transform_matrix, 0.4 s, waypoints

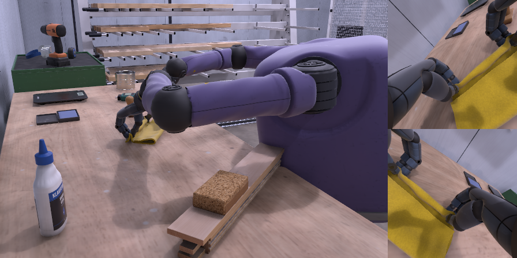R 639 38 24, 2 10 -99, 94 33 5, 0, tips 17 35 104, 26 49 106, 7 49 106. L 605 190 24, 7 -8 -99, -99 -14 -6, 0, tips 17 -36 104, 26 -49 105, 7 -49 105. Camera 45 1075 389, 35 -88 -32, -93 -37 0
right matrix: -0.334 0.942 0.019 0.639 0.938 0.331 0.103 0.038 0.091 0.052 -0.995 0.024; gripper: 0.000; thumb: 0.017 0.035 0.104; index: 0.026 0.049 0.106; middle: 0.007 0.049 0.106
left matrix: 0.134 -0.989 0.067 0.605 -0.987 -0.139 -0.080 0.190 0.088 -0.056 -0.995 0.024; gripper: 0.000; thumb: 0.017 -0.036 0.104; index: 0.026 -0.049 0.105; middle: 0.007 -0.049 0.105

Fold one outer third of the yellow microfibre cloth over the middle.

right matrix: -0.334 0.936 0.116 0.630 0.938 0.318 0.135 0.036 0.090 0.154 -0.984 0.033; thumb: 0.019 0.056 0.094; index: 0.026 0.034 0.097; middle: 0.007 0.041 0.102
left matrix: 0.132 -0.977 0.168 0.598 -0.988 -0.144 -0.063 0.187 0.085 -0.157 -0.984 0.032; thumb: 0.020 -0.055 0.094; index: 0.026 -0.033 0.097; middle: 0.007 -0.042 0.102
